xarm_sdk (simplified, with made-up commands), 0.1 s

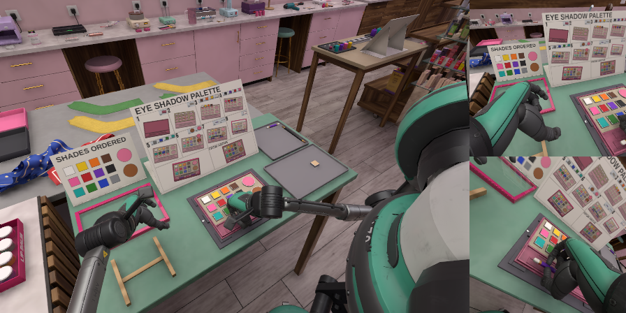R 379 -118 20, 0 0 -100, 91 -41 0, 0, tips 18 36 106, 19 55 108, 6 45 65, -10 42 57, -21 41 52. L 539 31 107, -20 -53 -82, -94 35 0, 45, tips 15 -6 124, 15 -87 126, 6 -44 74, -10 -40 66, -22 -39 59. Base. Camera 171 262 658, 39 -65 -66, -85 -53 3
right.set_servo_cartesian([379.0, -118.5, 20.2, 179.9, 0.3, 65.6])
right.set_gripper_position(0)
right.move_thumb(17.6, 35.8, 105.8)
right.move_index(19.1, 54.7, 107.9)
right.move_middle(6.4, 44.7, 64.8)
right.move_ring(-10.3, 41.5, 57.3)
right.move_little(-21.5, 41.4, 52.0)
left.set_servo_cartesian([539.1, 31.0, 107.3, 179.9, -34.9, -110.7])
left.set_gripper_position(395)
left.move_thumb(15.0, -5.9, 124.3)
left.move_index(15.1, -87.4, 125.6)
left.move_middle(6.2, -43.6, 74.2)
left.move_ring(-9.8, -40.1, 65.9)
left.move_little(-21.6, -39.1, 59.4)
base.move(0.0, 0.0, 0.0)

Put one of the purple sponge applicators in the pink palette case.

right.set_servo_cartesian([379.2, -118.5, 15.9, 179.9, 0.2, 65.6])
right.set_gripper_position(3)
right.move_thumb(18.0, 39.4, 104.4)
right.move_index(19.7, 50.9, 105.8)
right.move_middle(6.4, 44.8, 64.8)
right.move_ring(-10.4, 41.7, 57.1)
right.move_little(-21.1, 41.4, 51.9)
left.set_servo_cartesian([539.1, 30.8, 107.4, 179.9, -34.9, -110.7])
left.move_thumb(14.9, -5.9, 124.3)
left.move_index(15.1, -87.8, 125.8)
left.move_middle(6.2, -43.5, 74.4)
left.move_ring(-9.8, -40.1, 66.0)
left.move_little(-21.4, -38.8, 58.9)
